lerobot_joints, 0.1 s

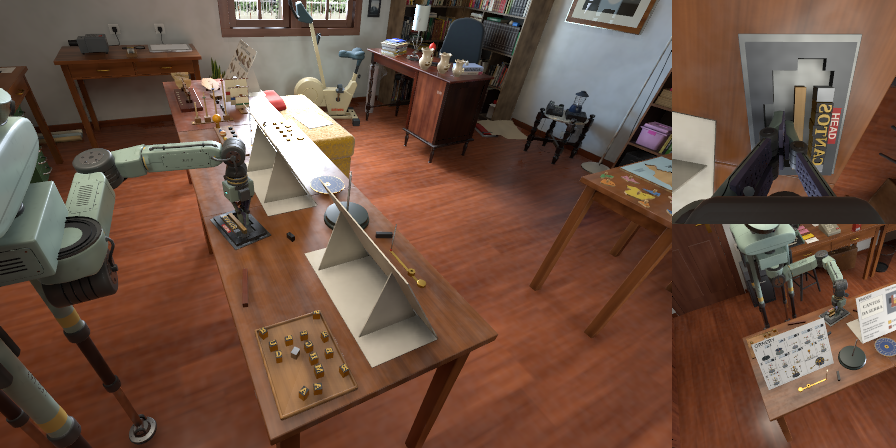R joints -91 99 84 105 -100 -93 61, 615 298 28, 1 0 -100, -97 -24 -1, 0. Torso joints 549. Base. Camera 457 -680 746, 37 71 -60, 90 -42 6
{"j1.pos": -90.6, "j2.pos": 98.6, "j3.pos": 83.9, "j4.pos": 104.6, "j5.pos": -99.7, "j6.pos": -93.4, "j7.pos": 61.2, "grip.pos": 0, "t1.pos": 549.0, "forward.pos": 0.0, "left.pos": 0.0, "turn_left.pos": 0.0}

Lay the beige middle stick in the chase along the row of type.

{"j1.pos": -91.2, "j2.pos": 98.4, "j3.pos": 83.7, "j4.pos": 105.2, "j5.pos": -99.8, "j6.pos": -93.5, "j7.pos": 61.2, "grip.pos": 0, "t1.pos": 549.3, "forward.pos": 0.0, "left.pos": -0.2, "turn_left.pos": 0.0}
